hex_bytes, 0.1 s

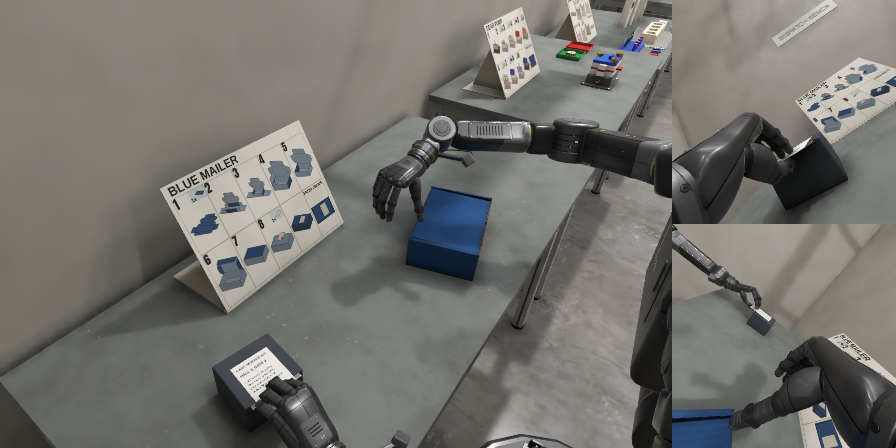R 129 620 871, -29 91 -29, -66 -41 -63, 63, tips 54 -22 114, 22 57 126, 2 55 129, -13 55 123, -30 50 110. L -87 691 454, -56 50 66, 33 86 -38, 6, tips 15 -35 124, 21 -55 126, 4 -56 125, -12 -53 122, -27 -58 109. Base. Camera 1550, 0 60 80, 100 -1 0

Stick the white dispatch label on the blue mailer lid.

800800800800800800595800800800800800800800800800800800800800800800800800800800800800FFF8007EC8008017E77F780081280180080080080080D800800800800
